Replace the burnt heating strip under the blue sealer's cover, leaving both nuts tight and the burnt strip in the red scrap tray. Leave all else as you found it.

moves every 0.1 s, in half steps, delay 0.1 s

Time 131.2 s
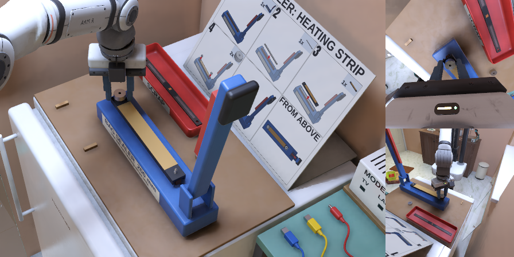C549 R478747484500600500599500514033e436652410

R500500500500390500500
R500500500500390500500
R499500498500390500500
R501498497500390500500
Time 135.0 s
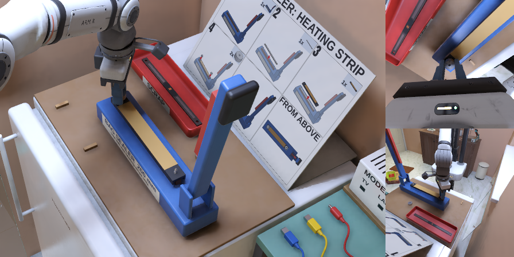C549 R479747484500600500476500403023e436652410

R499500498500612500500
R499500498500612500500
R499500498500614500500
R499500498500614500500
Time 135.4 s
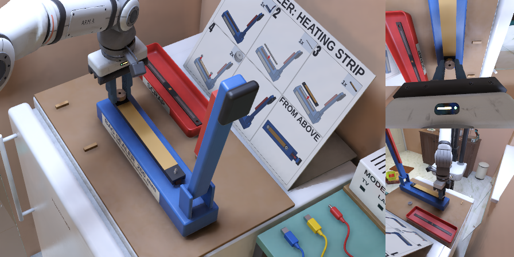C549 R479747484500600500413500451023e436652410

R499500498500612500500
R499500498500612500500
R499500498500614500500
R499500498500614500500
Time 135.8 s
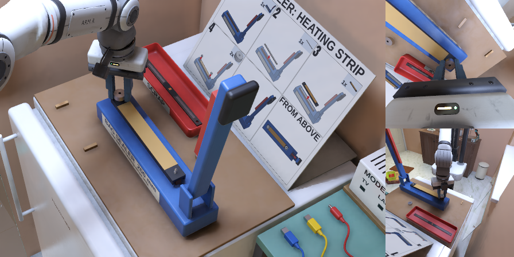C549 R479747484500600500404500529023e436652410

R499500498500614500500
R499500498500612500500
R499500498500612500500
R499500498500614500500
